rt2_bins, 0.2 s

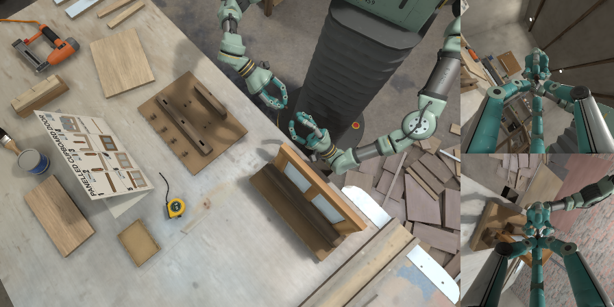R 502 -109 278, 0 85 -52, 13 52 85, 1, tips 0 -9 146, 8 4 146, -7 4 146. L 501 -36 237, 0 -86 51, 14 51 85, 26, tips 0 21 147, 18 -10 146, -18 -10 146. Base. Camera 983 67 1157, -25 -23 -94, -58 81 -4

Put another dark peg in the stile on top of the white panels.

0 128 128 128 128 128 128 255 128 128 128 128 128 128 128 128 128 128 119 134 128 128 128 207 128 128 128 128 128 128 128 128 128 128 128 128
